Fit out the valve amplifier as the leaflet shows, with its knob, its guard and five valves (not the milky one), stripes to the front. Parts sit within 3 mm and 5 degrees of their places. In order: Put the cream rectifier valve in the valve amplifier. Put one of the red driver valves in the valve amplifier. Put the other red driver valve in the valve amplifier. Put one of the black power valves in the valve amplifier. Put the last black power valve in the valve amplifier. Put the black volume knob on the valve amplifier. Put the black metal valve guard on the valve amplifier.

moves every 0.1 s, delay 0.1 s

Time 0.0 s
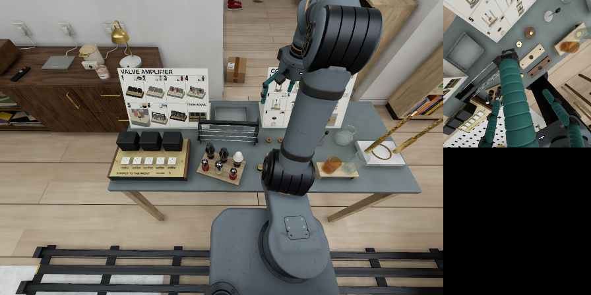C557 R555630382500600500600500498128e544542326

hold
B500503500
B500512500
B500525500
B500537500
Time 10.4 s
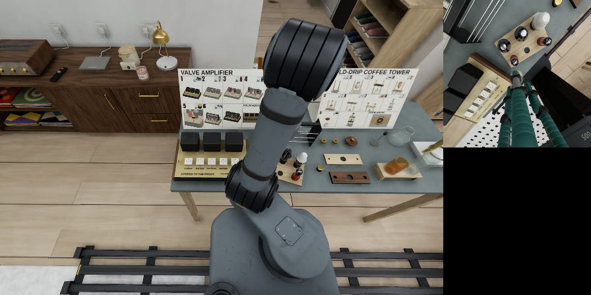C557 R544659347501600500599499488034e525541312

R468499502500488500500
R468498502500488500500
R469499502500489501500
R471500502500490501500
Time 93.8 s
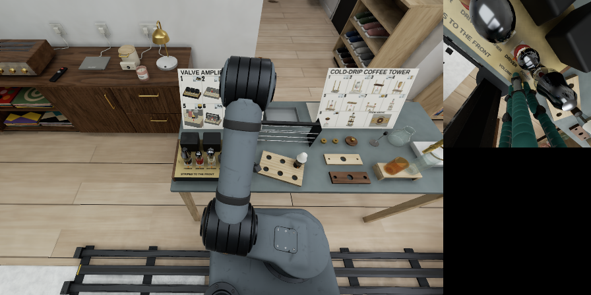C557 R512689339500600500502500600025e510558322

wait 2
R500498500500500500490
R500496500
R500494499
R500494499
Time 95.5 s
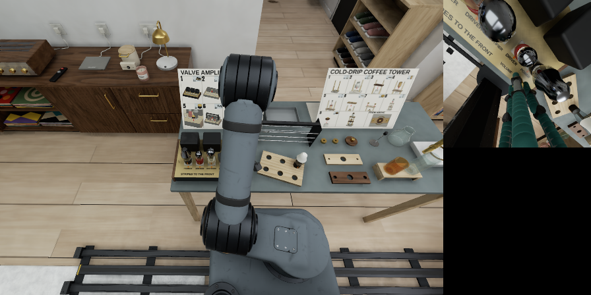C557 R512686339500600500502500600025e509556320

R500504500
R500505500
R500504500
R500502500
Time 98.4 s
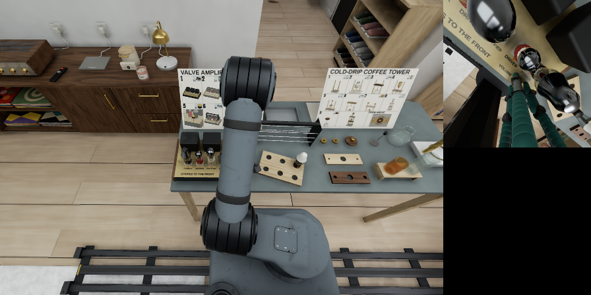C557 R512689340500600500502500600025e510559322

R500499500
hold
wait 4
R500499500500500500515
R500500500500500500512
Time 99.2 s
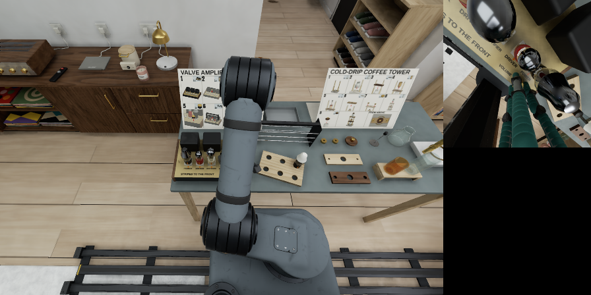C557 R512689339500600500502500600025e510559322

hold
hold
hold
R500499500
R500491500
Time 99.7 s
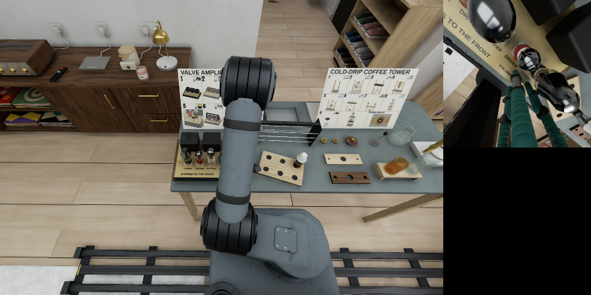C557 R512689339500600500502500600037e510559322

R500480499
R500470498
R501463498
R502464499
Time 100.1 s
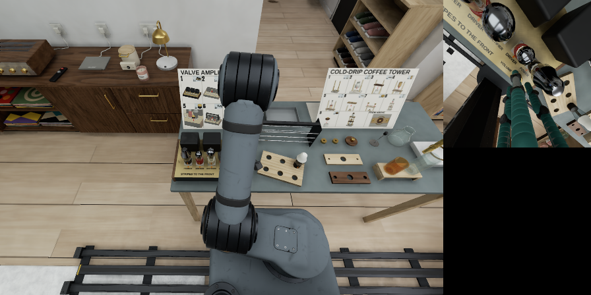C557 R512681339500600501502499600037e509553316

R501467500499501500505
R501471501499502500500
R501475501499502500500
R501481500499502500500
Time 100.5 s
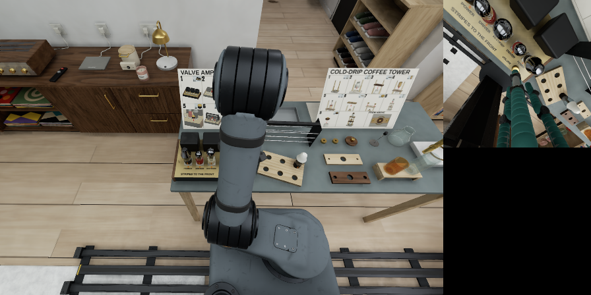C557 R513666339500600501503499600042e507544304

R501487500
R500493501
hold
R500500500500500500503
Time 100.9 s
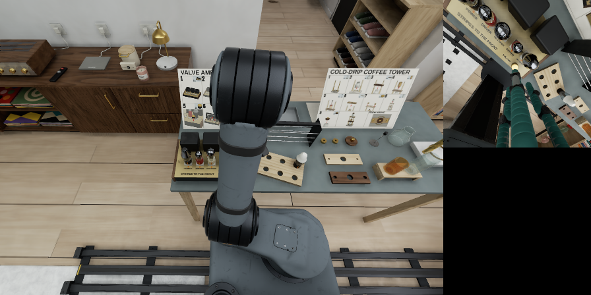C557 R513660339500600500505500600042e507542300

hold
R500500500500500500497
R500500500
hold
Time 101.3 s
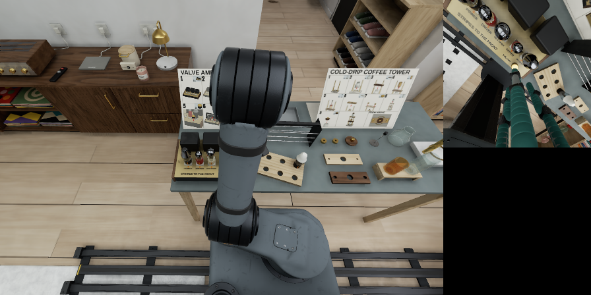C557 R513660339500600500505500600044e507542300

hold
R508496505500504500500
R516491510500507500504
R524486516500510500500
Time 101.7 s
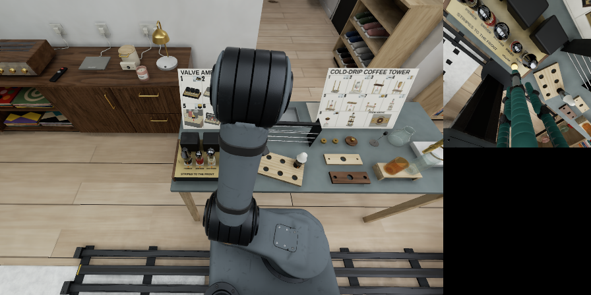C557 R514659340500600500507500600040e508542300

R529484520500513500505
R531489521500514500500
R531495522500514500500
R532499525500515500500e517509522
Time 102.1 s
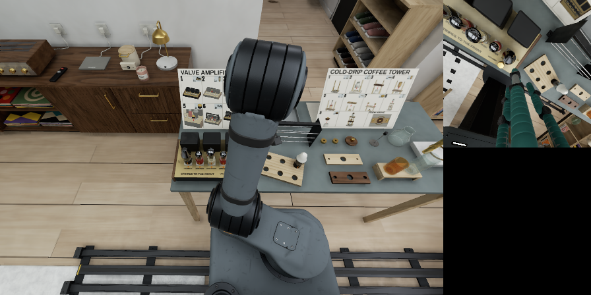C557 R526653348500600500525500597046e513542304

R533500528500516500503
R534501529500517500500
R534501531500518499500
R534502532501518499500
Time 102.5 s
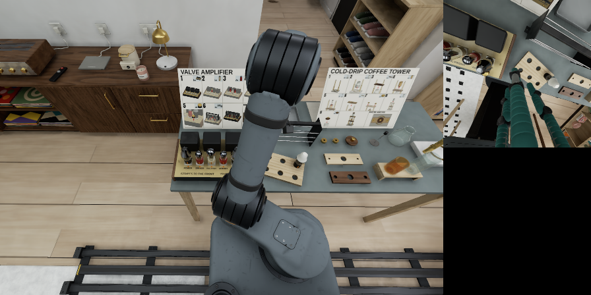C557 R541652360499600499548501588049e521545315

R533502531501517500500
R532502530501516500500
R532502529501516500503
R531502528501515500500
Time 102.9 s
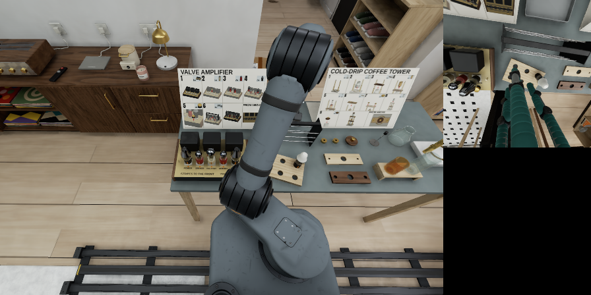C557 R555653373499600499569501572049e532550328

R528502526501514499500
R524503523501512499500
R521504520501509500500
R520507517501508500500
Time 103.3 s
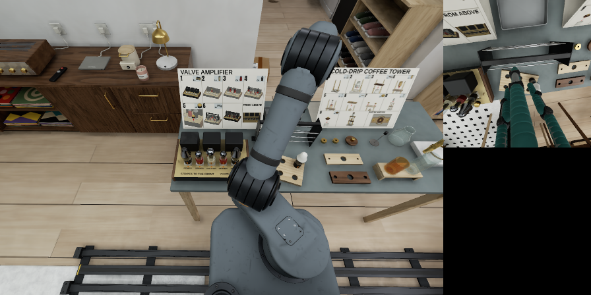C557 R568654384500600499583501555052e541557338

R518511514501507500500
R513516511501505500500
R508519508501503499500
R504519504
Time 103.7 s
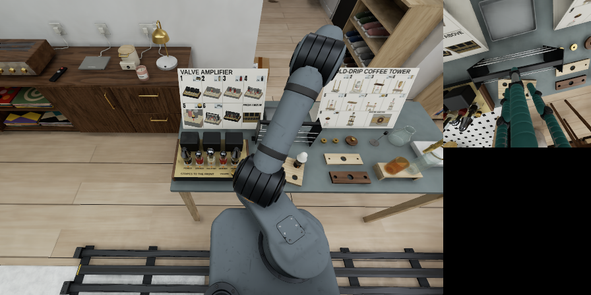C557 R575659391499600499589501546052e548562345

R501517501
R500516500501500500500e499510501
R499515500
R499514500
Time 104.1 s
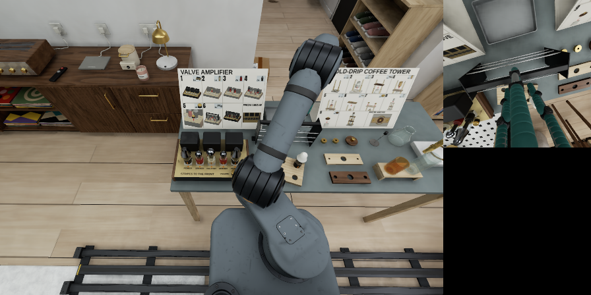C557 R577667392500600500589500545052e549567347

R500512500
R501509500
R500506499
R500503500
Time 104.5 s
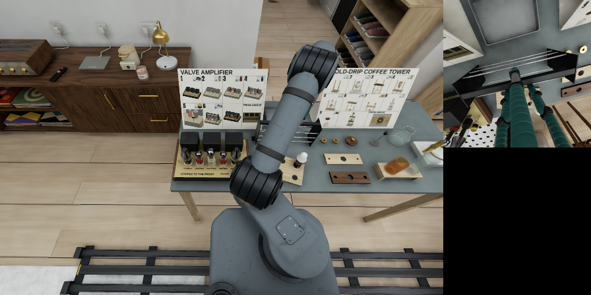C557 R577672392500600500589500545052e550570348

R500501500
hold
hold
R500500500
hold
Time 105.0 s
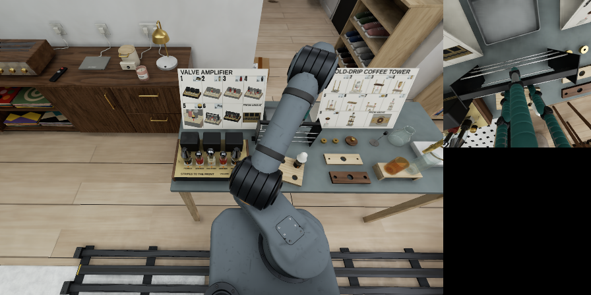C557 R577673392500600500589500545052e550570348

R500500500500500500462
R500500500
hold
hold
hold
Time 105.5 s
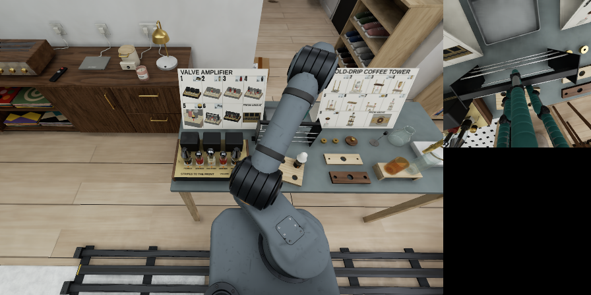C557 R577673392500600500589500545036e550570348

hold
hold
hold
hold
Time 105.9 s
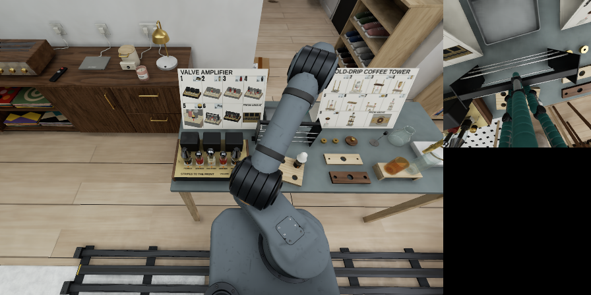C557 R577673392500600500589500545026e550570348

hold
hold
hold
R500497500
R500493501
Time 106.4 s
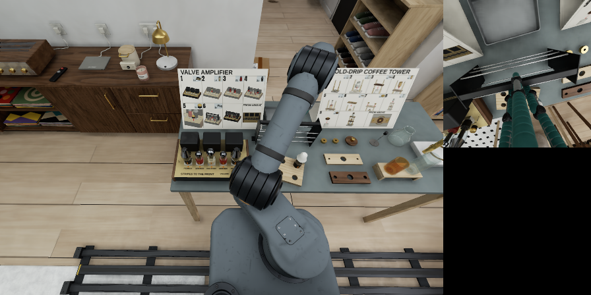C557 R577673392500600500589500545025e550570348

R500486501
R501481500
R500477499
R499475500
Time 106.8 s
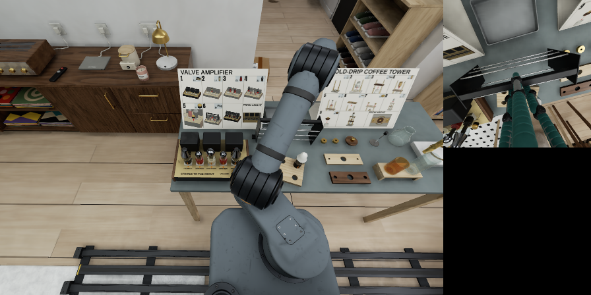C557 R577668392500600500589500545025e549568347

R498470500
R497465500
R495463499
R492463499
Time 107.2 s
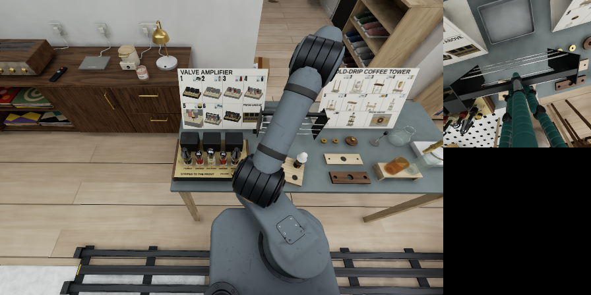C557 R576656392500600500589500545025e548562344

R491465499
R490467499
R489474498
R487480497
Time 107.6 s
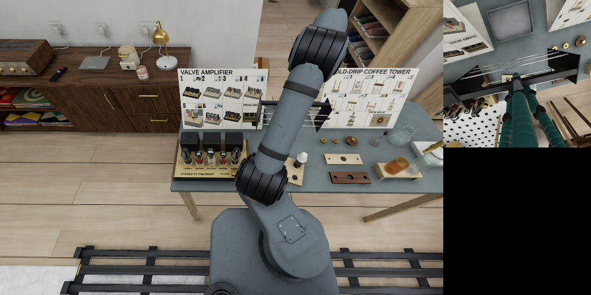C557 R572640391500600500589500545025e545555340

R482483494
R476484492500499500500
R471486488
R467487486
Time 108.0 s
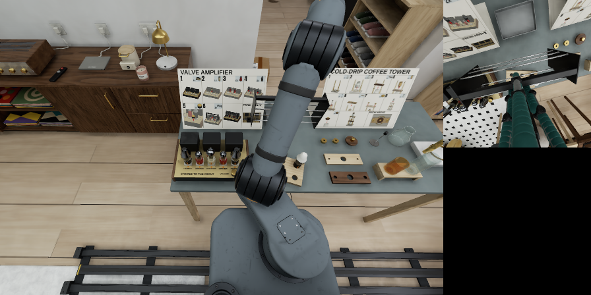C557 R564633389500600500589500546025e539551336

R463487484
R461488483e474493480
R460489483500499501500
R459491483
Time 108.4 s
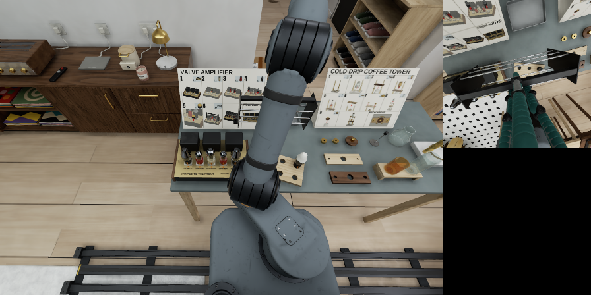C557 R548628383500600501589500546025e528547327

R460493482
R461495481499499500500
R464496483
R467497485
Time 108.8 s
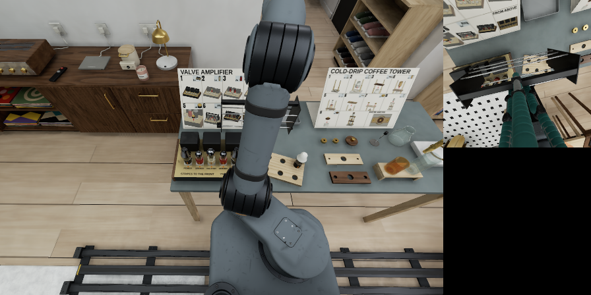C557 R531625375500600501588500547025e518543317

R468498484
R467498483
R466498483500499500500
R466498483
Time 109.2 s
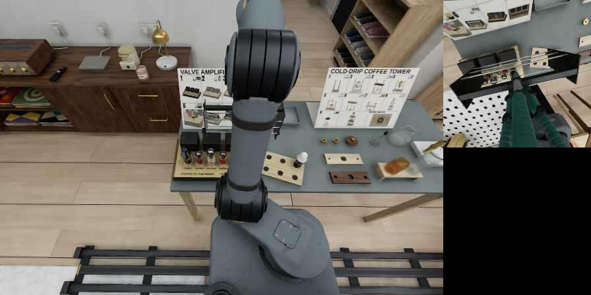C557 R516624368500600500588500547025e511542309

R468498483500499501500
R470498483
R472499484
R474499485499499500500
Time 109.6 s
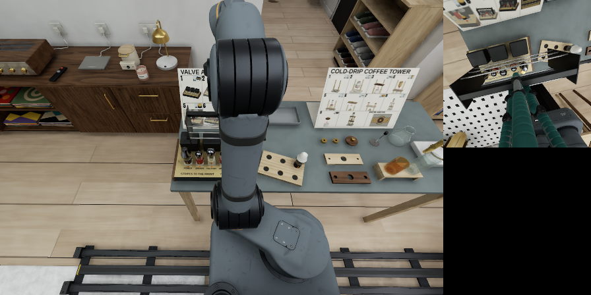C557 R502624360500600501588500548025e505540302

R477500487
R480502488
R485505490
R489507493
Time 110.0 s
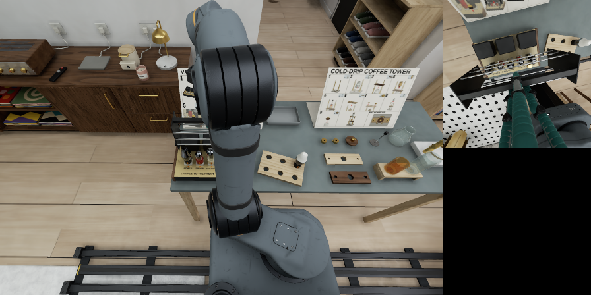C557 R491625355500600500587500549025e501540298

R493506496
R496504497
R498502498
hold
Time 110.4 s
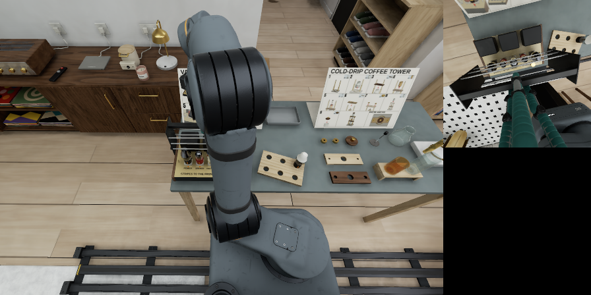C557 R487628352500600500587500549025e500540297

hold
hold
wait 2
R501502500
R501507500
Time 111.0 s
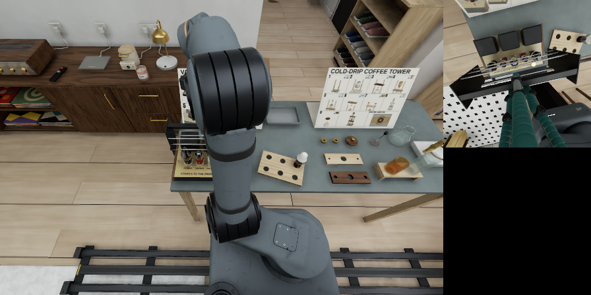C557 R487629352500600500587500549025e500540297

R500512500
R499514499
R500515499e495504501
R501514500
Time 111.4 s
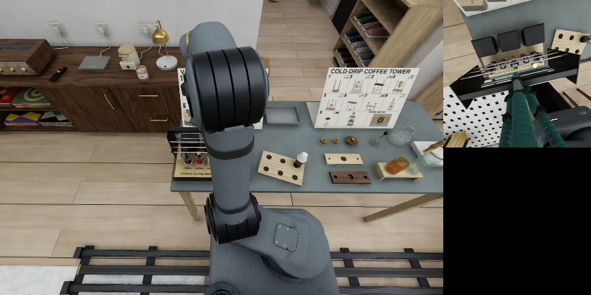C557 R487635352500600499587500549025e499541298

R500514500
R501514500
R501514500
R500514499
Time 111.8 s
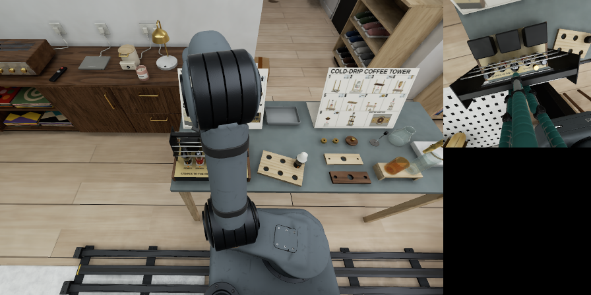C557 R488642352500600500587500549025e498543300

R500514498
R500514499
R500512500
R501511499
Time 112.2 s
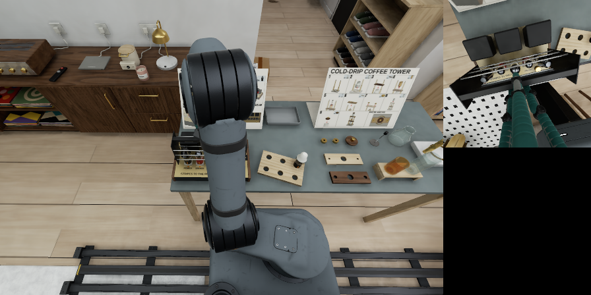C557 R487649352500600500587500549025e497544303

R501508499501499500500
R500505500
R500501500500500500500
hold
